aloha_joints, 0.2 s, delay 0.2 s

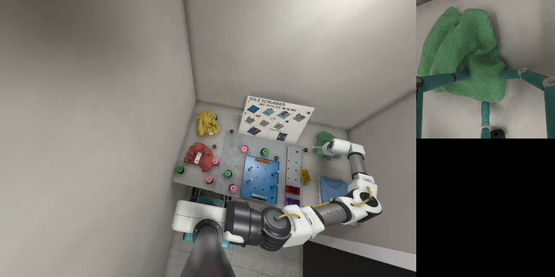R joints 61 72 -83 55 -99 47 29, 555 -721 816, 28 -28 -92, -71 58 -40, 62, tips 0 -38 199, 32 19 200, -33 19 200. Torso joints 419. Base. Camera 42 -3 1921, 40 7 -92, 16 -99 -1
[1.058, 1.256, -1.442, 0.955, -1.736, 0.813, 0.508, 0.36, 0.000, -0.038, 0.199, 0.032, 0.019, 0.200, -0.033, 0.019, 0.200, 0.419, 0.000, 0.000, 0.000]

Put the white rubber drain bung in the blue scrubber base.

[1.057, 1.256, -1.443, 0.956, -1.736, 0.812, 0.509, 0.23, 0.000, -0.026, 0.199, 0.022, 0.012, 0.200, -0.022, 0.013, 0.200, 0.419, 0.000, 0.000, 0.000]
